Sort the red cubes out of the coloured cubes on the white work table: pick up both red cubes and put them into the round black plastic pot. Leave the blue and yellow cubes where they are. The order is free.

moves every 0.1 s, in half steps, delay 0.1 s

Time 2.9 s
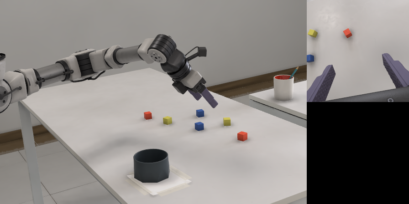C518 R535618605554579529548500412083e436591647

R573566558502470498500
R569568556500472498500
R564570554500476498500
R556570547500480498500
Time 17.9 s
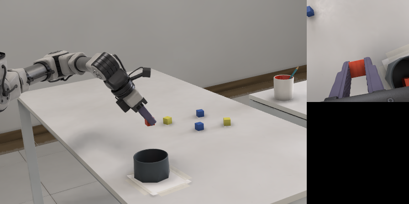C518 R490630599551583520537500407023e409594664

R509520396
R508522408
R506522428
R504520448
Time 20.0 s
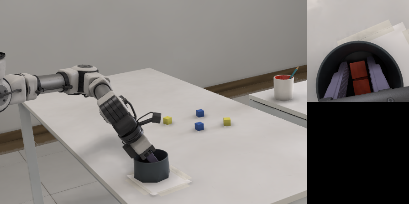C518 R494656575547586518536500407037e433605649

hold
hold
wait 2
R494472499
R490442497500500500517
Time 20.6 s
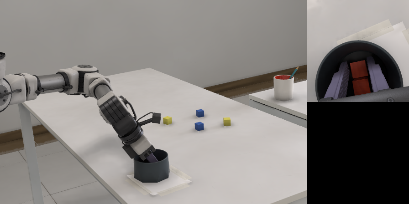C518 R494656575547586518536499407032e433605649

R482412494
R477398490500500500540
R469398487502500498540
R463410487502500496540e501392494
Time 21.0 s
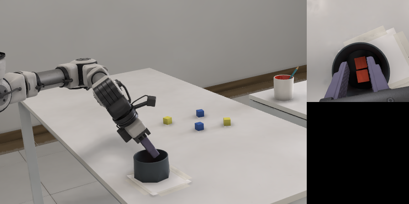C518 R490640573547586518536499407035e434598649

R463432487502500496540e497396494
R469452489502500498540e492420497
R483476492500500500532e496462496
hold
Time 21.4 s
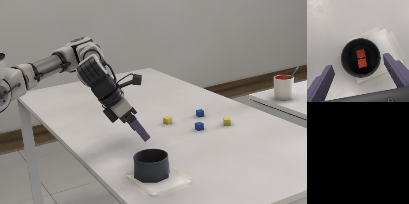C518 R483626571549585519536500407092e433580648

hold
hold
hold
hold
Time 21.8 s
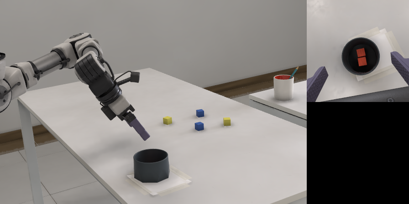C518 R482624570549585519536500407110e433578648

hold
hold
hold
hold
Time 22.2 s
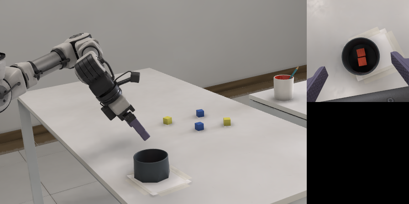C518 R482625570549585519536500407110e433578648

hold
hold
hold
hold
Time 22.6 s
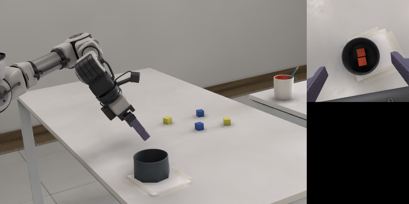C518 R482624570549585519536500407110e433578648

done
